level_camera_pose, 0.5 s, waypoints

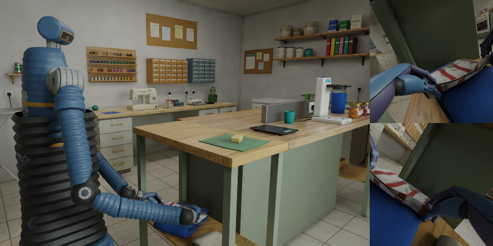R 40 802 1341, 3 86 50, 45 -46 77, 1, tips 15 35 144, 24 51 143, 6 52 144, -11 44 138. L -151 804 1465, 57 82 -6, -58 36 -73, 2, tips 16 -35 144, 24 -52 143, 6 -51 143, -10 -48 139. Camera 1210, 0 17 98, 100 0 0
R510701585503586550545454577001t500500500i500500500m500500500r500500500 L462701616557582494442536427002t500500500i500500500m500500500r500500500

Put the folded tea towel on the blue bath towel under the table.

R509702584502587549545456578000t502529495i495485493m500488495r500499500 L461702615554583490440530425000t502469494i496515493m500512495r500506497
